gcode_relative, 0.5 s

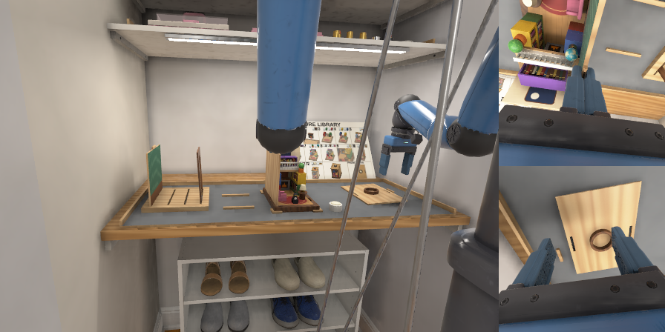R 522 -321 119, 8 0 -100, 0 100 0, 76. L 557 111 196, 26 -1 -97, 2 100 0, 4. Base. Camera -286 322 328, 96 -15 -22, -15 -99 2

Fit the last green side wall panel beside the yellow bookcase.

T1 G91 G1 X0.0 Y0.0 Z0.0 A0.0 B0.0 C0.0 S75.4
T2 G91 G1 X0.0 Y0.0 Z0.0 A0.0 B0.0 C0.0 S17.4
